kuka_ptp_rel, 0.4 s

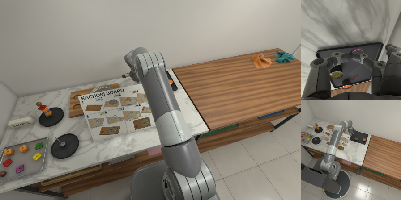R joints -3 60 -2 64 -24 53 0, 812 -8 51, 19 -14 -97, 98 -9 20, 0, tips 0 -13 158, 30 106 170, 0 9 160, -30 105 171. Torso joints 804. Base. Camera 13 135 828, 61 -18 -77, -28 -96 0

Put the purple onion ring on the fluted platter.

PTP_REL {A1 -5.53, A2 0.80, A3 3.06, A4 -3.25, A5 -2.16, A6 1.86, A7 -6.26}
